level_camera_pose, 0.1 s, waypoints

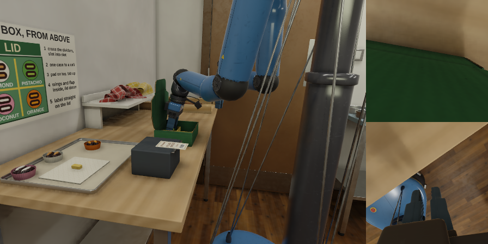R 201 220 1251, -7 100 5, 58 0 81, 14. L -44 276 958, -20 98 4, 19 0 98, 54. Base. Camera 1100, 1 24 97, 100 -3 0
R550555563493600505558500581014 L489569489480598504519500598054 B500500500

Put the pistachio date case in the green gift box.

L489569489480598504518500598058
